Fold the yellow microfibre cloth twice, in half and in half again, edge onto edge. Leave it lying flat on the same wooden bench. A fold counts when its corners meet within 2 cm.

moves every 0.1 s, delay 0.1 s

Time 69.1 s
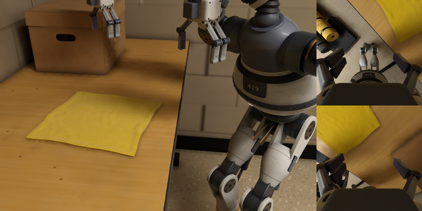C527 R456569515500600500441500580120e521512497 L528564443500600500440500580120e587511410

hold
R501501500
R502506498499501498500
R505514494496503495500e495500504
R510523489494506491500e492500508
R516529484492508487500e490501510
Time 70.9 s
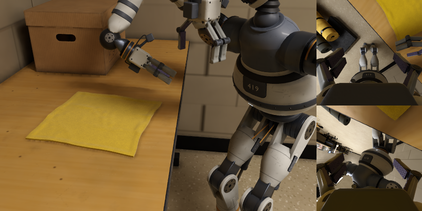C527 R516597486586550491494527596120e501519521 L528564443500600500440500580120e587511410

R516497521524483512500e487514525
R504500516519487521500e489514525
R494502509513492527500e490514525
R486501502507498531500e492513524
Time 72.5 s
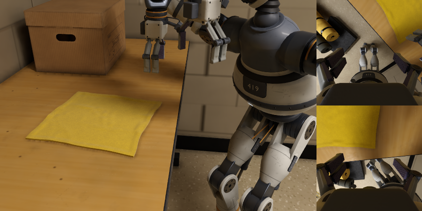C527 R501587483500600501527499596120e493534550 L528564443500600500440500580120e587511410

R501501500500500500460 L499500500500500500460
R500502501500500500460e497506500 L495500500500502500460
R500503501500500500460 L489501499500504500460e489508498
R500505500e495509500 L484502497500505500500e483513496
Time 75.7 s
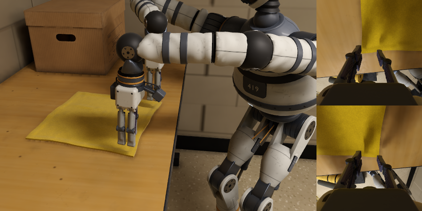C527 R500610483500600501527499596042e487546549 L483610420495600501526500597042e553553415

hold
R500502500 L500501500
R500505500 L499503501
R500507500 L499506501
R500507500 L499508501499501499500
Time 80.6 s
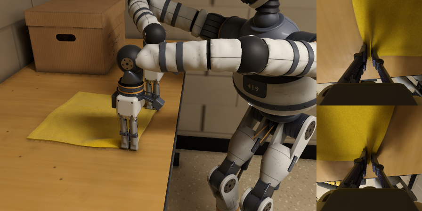C527 R499619480500600500527500596013e486548545 L484618425496600500526501597013e552556417

hold
R499502499501500500495 L500501502500500500495
R499502497 L500502503
R499502497500500500495 L500502503500500500495
hold
L500501501
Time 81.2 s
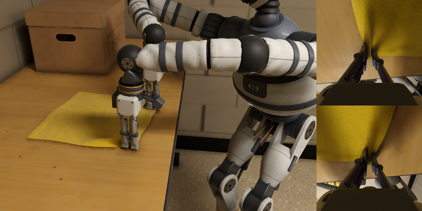C527 R499619479500600501527499596009e485548544 L484619425496600500526501597008e552556417

hold
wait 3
R500501499500500499495 L500501500
R500501499500500499495 L501501501e500503497
hold
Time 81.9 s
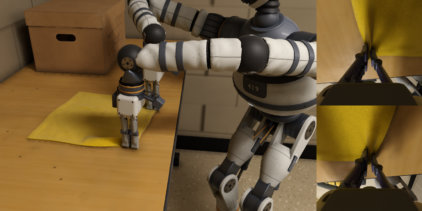C527 R499619479500600500527499596009e485548544 L484619426496600500526501597007e552556416

R500501499 L500501500501500500495
hold
hold
hold
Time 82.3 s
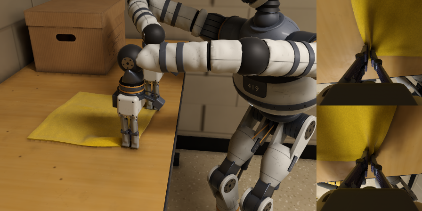C527 R499619479500600501527499596006e485548544 L484619426496600501526500597007e552557416

hold
hold
L500502500
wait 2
R500499500e499503501 L500499500
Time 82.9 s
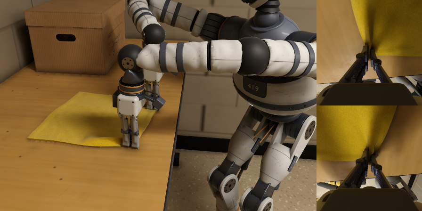C527 R499619479500600500527499596006e485548544 L484619426496600501526500597004e552557416

R500496500500499500500 L501496500
R500493500 L502494500
R501492500 L502491500500499500500
R502490500 L502489501
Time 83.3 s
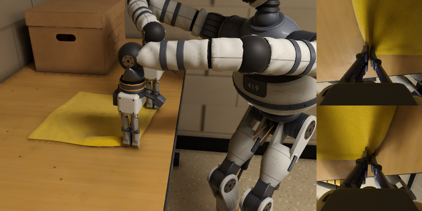C527 R499617479500600500526499596006e486548544 L484616426496600501526500597004e553555415

R502489500 L503488501
R503488500500499500500 L504487500
R503488501 L504486499500499500500
R503487501 L505486499
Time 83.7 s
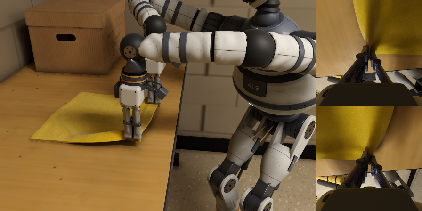C527 R500612479500600500525500597006e486546545 L486611426496600501525500597004e554552415

R503486501500499500500 L507486500500499499500
R504485500 L508486500500499499500
R505485500500498500500 L508486500500498499500
R506486499 L510487500500498499500
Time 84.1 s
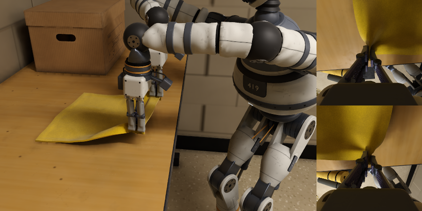C527 R502605479500600500524500597006e488542546 L489604426497600501523500597004e556546412

R507486500501498500500e502496498 L512486500500498498500
R507485501501498500500 L512486499
R508484501500498500500 L512486499500498499500
R509484500500498500500 L512484499500498499500
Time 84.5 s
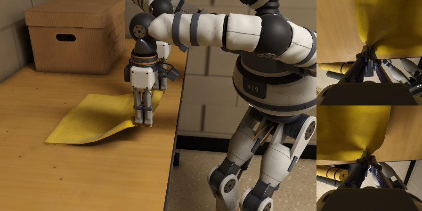C527 R504600479500600500521500598006e489541545 L493599426498600500521500598004e559543410

R509486500 L512486499500498498500
R508486500500498499500 L511486498500498498500
R507485500 L511485498
R507484500500498500500e500498497 L510485499500498499500
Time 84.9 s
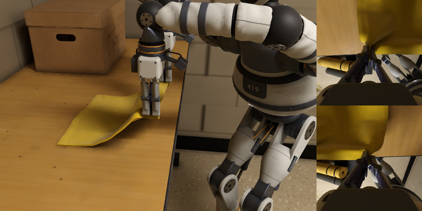C527 R508592479500600500519500598006e491536545 L499592425499600500518500598004e564537407

R507485500e497502495 L509485500e506493496
R506487501 L508486500
R505487501501499499500 L507487501500499500500
R506487500 L507488501500498500500
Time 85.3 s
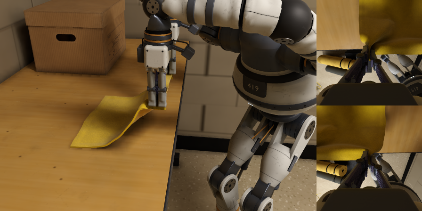C527 R511586480500600500517500599006e490536544 L502586425500600500517500599004e566534405

R505488500500499500500 L507487501
R505490501 L507489500
R505490501500499500500 L506490501500499500500
R504491500 L505491501
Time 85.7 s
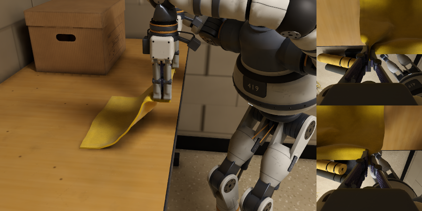C527 R513582480500600500516500599006e491534544 L505582425499600500516500599004e568531405

R503491500 L505492501500499499500
R503492501 L504493500
R503494501 L503494500
L501496500500499500500
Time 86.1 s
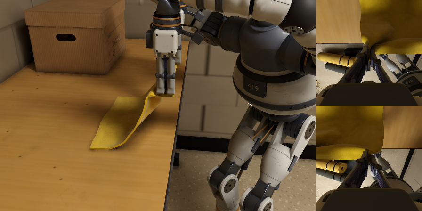C527 R515578480500600500515500599006e493531543 L507578425500600500515500599004e570529405

R500499500500499500500
R500500500
hold
hold
hold
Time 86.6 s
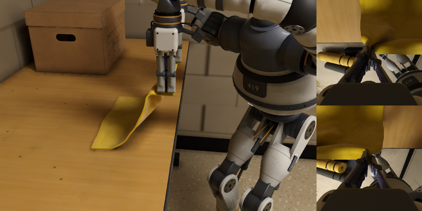C527 R515578480500600500515500599006e493531543 L507578425500600500514500599004e570529405

R502497500 L502498499
R505494500 L504495499
R506492499e501498496 L506492499
R506492499 L506491499
R505493499 L506492499
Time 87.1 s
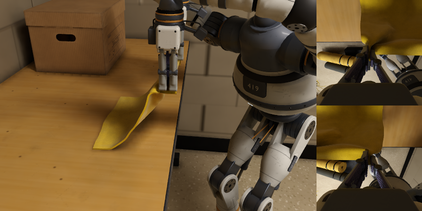C527 R517575480500600500515500599006e493530542 L509576425500600500514500599004e572528404

R505494499e499499495 L505493499
R503497498500500499500 L504495499
Re496506496
R499505500500500498500 L500502501
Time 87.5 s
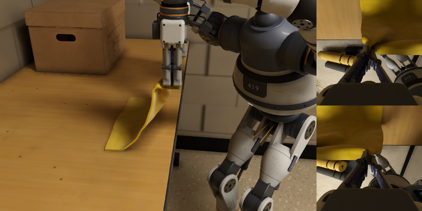C527 R518573479501600500515500599006e493530540 L511573425500600500514500599004e573526404

R497508501500500498500 L498505501
R495512502500500497500 L496509501
R494516502500500497500 L495514500
R493517501 L494517501e495509496
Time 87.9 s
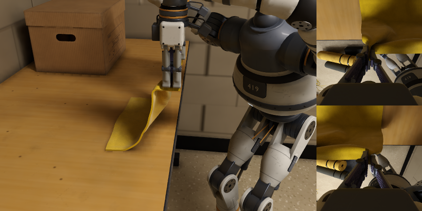C527 R517577480504600500515499599006e491534542 L509576425500600500514500599004e572528404

R493516501499500498500 L494517502
R493514501499500497500e494514506 L493516502
R492513501500500496500 L493515502
R491512501500500496500 L492513501
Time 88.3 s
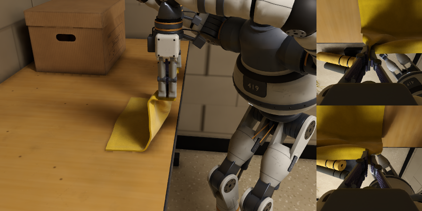C527 R514584480508600499515499599006e489540544 L507583426500600500514500599004e569532404

R491512502499500497500 L491512501
R491511503499500497500 L491512502
R490510502499500497500 L490512503
R490510501500500497500 L490511502
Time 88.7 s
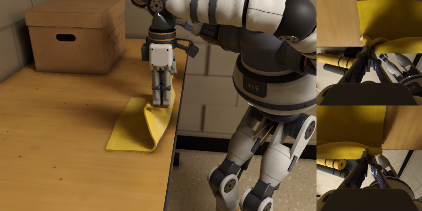C527 R510589481514599499515500599006e488544547 L503588427501600500514500599004e566535406

R490510502500500496500 L490511501
R491510502499500496500 L491511502
R490510502499500497500 L491510502
R491510502500500497500 L492509501499500499500
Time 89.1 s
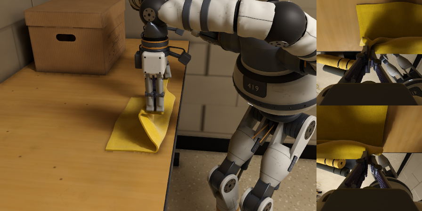C527 R506593482519598498514500599006e487548550 L499593427501600500514500599004e562538408

R491509502500500497500 L492509500
R491509501499500497500 L492509501
R492509501499500497500 L492508501500499499500
R493508501500500497500 L493508501
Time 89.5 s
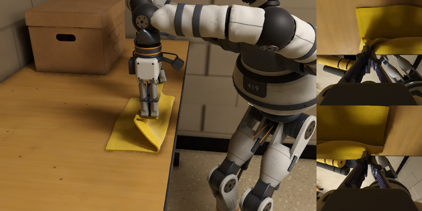C527 R502597482524597497514500599006e487551551 L496597428502600499514500599004e559541412

R493507501500500497500 L493508501500500499500
R493506500499500498500 L494507501
R494506500499500498500 L494506500499500499500
R495506501 L495505500
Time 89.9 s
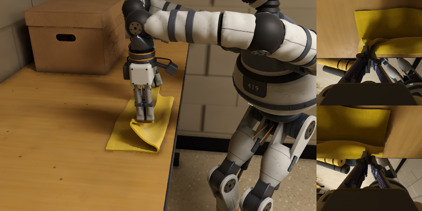C527 R499600483528596496514500599006e486553552 L493600428504600500514500599004e556544415

R495505501500501499500 L496504501
R496504501500501499500 L496504501
R497503500500500499500 L496503500
R498502500
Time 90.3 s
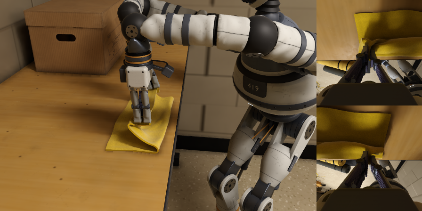C527 R497602483530595496515499599006e486554552 L491602428505600499514500599004e554546418

hold
L500500500
hold
hold
Le498507500
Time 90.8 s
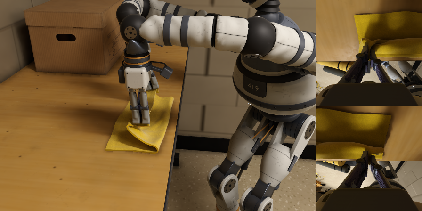C527 R497602483530595496515499599006e486554552 L491602428504600499514500599004e554546418

Le498510498
R500500500500500499500 L500501500500499499500e497511498
R499501500499500498500 L500502500
R498503500499500496500 L499503500
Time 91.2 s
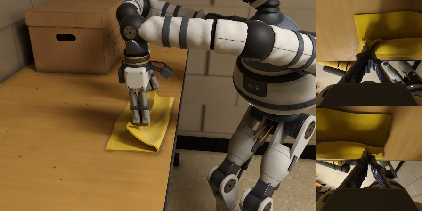C527 R497602483531595496515500599006e486554553 L491602428505600499514500599004e553549417

R497504501499500494500 L499504501
R497504501499500493500 L498505501500500499500
R496505500499500492500 L498506500
R495506500499500491500 L498506500
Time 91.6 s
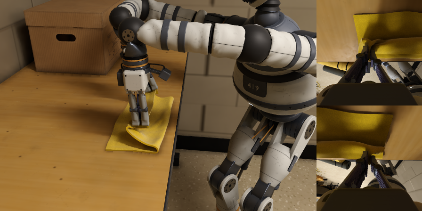C527 R496604483541591494515500599006e486556553 L490604429506600499514500599004e552551419

R495507501499500491500 L498506500499500499500
R495507501499500490500 L497507500
R495507501499500490500 L497507500
R495506500499500490500 L498507500500500499500
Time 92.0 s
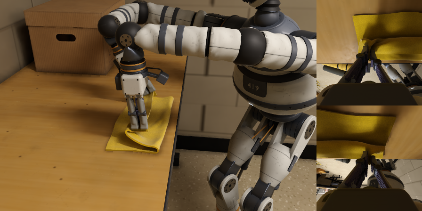C527 R493607484554584493514499599006e485559552 L489607429507600498514500599004e551553421

R496506500499500490500 L498507500
R496507501498500491500 L498507501499499499500
R496506501498500492500 L498506501499500499500
R496504501499500493500 L499504500500500499500
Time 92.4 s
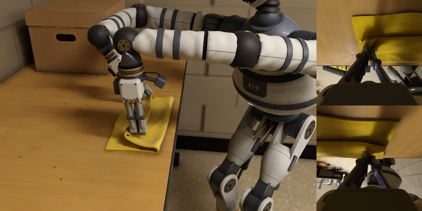C527 R491609484565576491514500599006e484562550 L488610429509600498514501599004e550556425

R497504500500500494500 L499503500
R498504500500500495500 L499503500
hold
hold
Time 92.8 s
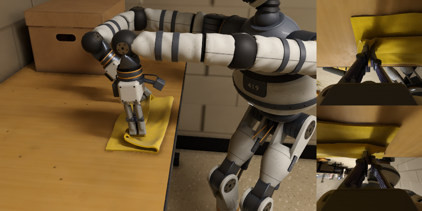C527 R491611484570571491514499599006e483564548 L488611429510600498514500599004e549557426

R500500500
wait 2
L501500500500500499500
R501500500500500499500 L502499499500500498500
R501500500499500498500 L503499499499499498500
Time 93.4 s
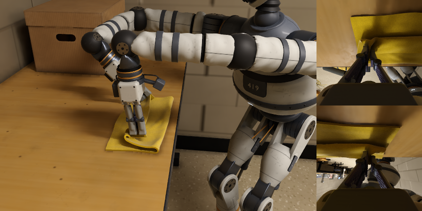C527 R491611484570571491514499599006e483564548 L488611429511599499514500599004e549558428

R501500500499500498500 L504499499499499498500
R502500500500500498500 L504499499
R502500500500500498500 L503499499500500498500
L502499500
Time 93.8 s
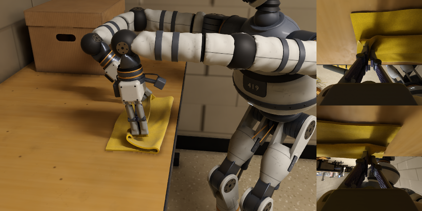C527 R491611484572568490514499599006e483564548 L490610428513599498514500599004e549558428

hold
hold
hold
hold
R501497500500500501500 L500498500
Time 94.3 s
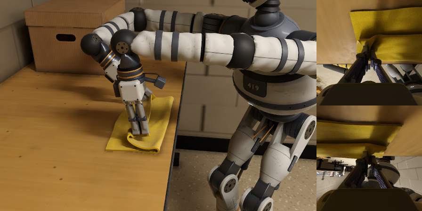C527 R491611484573568490514500599006e483564548 L490610429514599498514500599004e549558428

R502494500 L500495500
R503491500501500502500 L501492500
R504490499501500503500 L502490500
R505489499500500504500 L502489499
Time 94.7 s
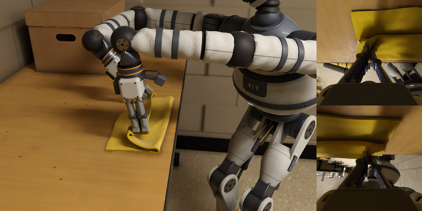C527 R492607484570571491514499599006e484562549 L490607428514599497514501599004e549556428

R506489499500500504500 L503489499
R507489499501500504500e501497504 L504489499e504494487
R508489499501500504500 L506489499
R509490500501500504500 L507490499
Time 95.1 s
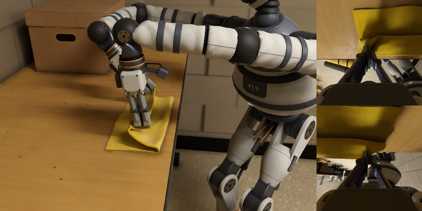C527 R496603483566575491514499599006e484561551 L492603428514599497514501599004e550553424

R508490499500500505500 L508489499
R508493498500500504500 L509494499
R508494498501500504500 L509495498
R507495499501500503500 L508496499
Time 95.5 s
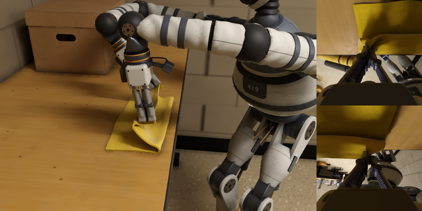C527 R499600483560580492515499599006e485558552 L495599427513599497514501599004e553549418

R505496499500500502500 L506496500
R503498500 L503498500
hold
hold
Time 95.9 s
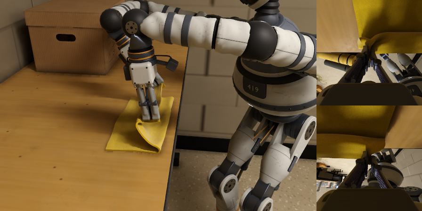C527 R500599483558581492515500599006e486557552 L497598427514599498514500599004e554548416

hold
hold
R499502499500500499500 L500502500
R499504499500500498500 L500505500
R499506500500500497500 L500507500
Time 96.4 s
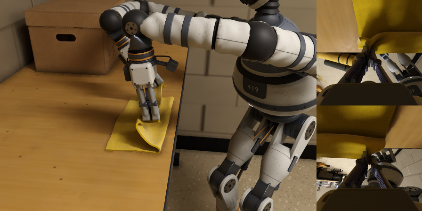C527 R500600482560580492514499599006e485558552 L497599427514599497514501599004e554549416

R499508501499500496500 L499508500500500499500
R498510501499500495500 L498510500
R496511501499500495500 L497511500500500498500
R495511500499500495500 L497511500
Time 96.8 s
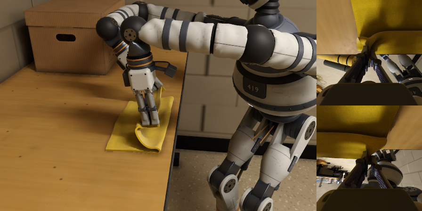C527 R499603483565575491514500599006e485560552 L496603427516599498514500599004e553551417

R495511501499500494500 L496510500499499499500
R494510501500500494500 L495510500
R492510501500500495500 L494510501500500501500
R491510501500500496500 L493509501500500502500
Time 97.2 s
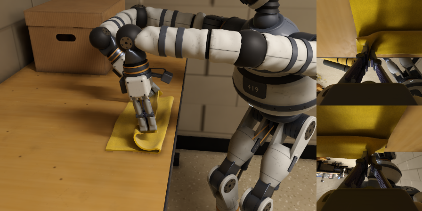C527 R497608483571569490514499599006e484563550 L494608428516599497514500599004e551554420

R491509502499500497500 L493508501500500502500
R491507502499500497500 L493507502
R491506501500500497500 L493506501500500502500
R492505501500500498500 L494504500
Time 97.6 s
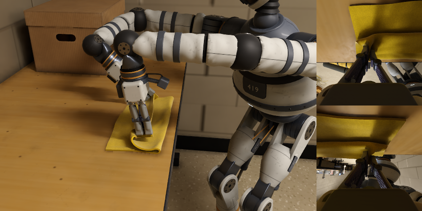C527 R493611484575565490514499599006e483565548 L492611428514599497514500599004e550557423

R494504501500500498500 L495503500
hold
hold
hold
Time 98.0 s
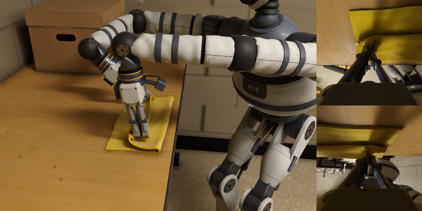C527 R491612484576564490514499599006e483566547 L490612428514599497515501599004e549558425

hold
R499500500500500500539
hold
R500500501
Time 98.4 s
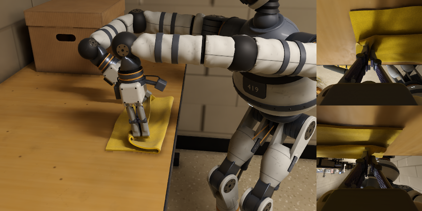C527 R491612484576564490514499599006e483566547 L490612428513599497514501599004e549558425

hold
hold
hold
hold
